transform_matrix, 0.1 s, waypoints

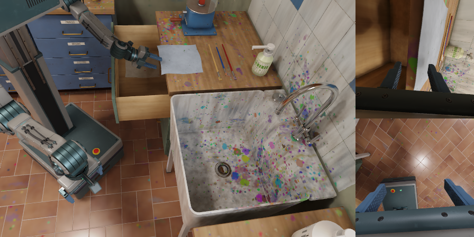R 599 -240 963, 0 0 -100, 0 -100 0, 110. L 349 444 861, 63 63 -45, 31 32 90, 50. Camera 949 -345 1795, -27 51 -82, 80 59 10
right matrix: 1.000 0.000 -0.002 0.599 0.000 -1.000 -0.001 -0.240 -0.002 0.001 -1.000 0.963; gripper: 0.110
left matrix: -0.709 0.314 0.631 0.349 0.705 0.315 0.635 0.444 0.001 0.895 -0.445 0.861; gripper: 0.050

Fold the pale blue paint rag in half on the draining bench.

right matrix: 1.000 0.000 -0.001 0.599 0.000 -1.000 -0.002 -0.239 -0.001 0.002 -1.000 0.964
left matrix: -0.706 0.233 0.668 0.364 0.708 0.227 0.669 0.458 0.004 0.946 -0.325 0.859; gripper: 0.046
